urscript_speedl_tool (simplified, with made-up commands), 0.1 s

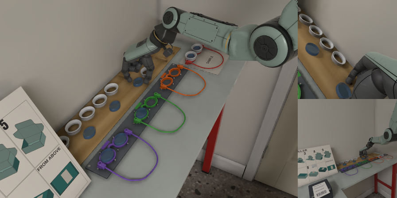R -42 655 851, 0 100 0, -99 0 17, 24, tips 20 26 149, 20 86 150, 8 52 89, -14 48 79. Base. Camera 1428, 0 66 75, 100 0 0

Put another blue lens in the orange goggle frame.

speedl(in_tool([0.000, 0.000, 0.000, 0.00, 0.00, 0.00]), a=5)
rq_move(219)
set_thumb([0.000, 0.000, 0.000])
set_index([0.000, 0.000, 0.000])
set_middle([0.000, 0.000, 0.000])
set_ring([0.000, 0.000, 0.000])
set_base([0.000, 0.000, 0.00])
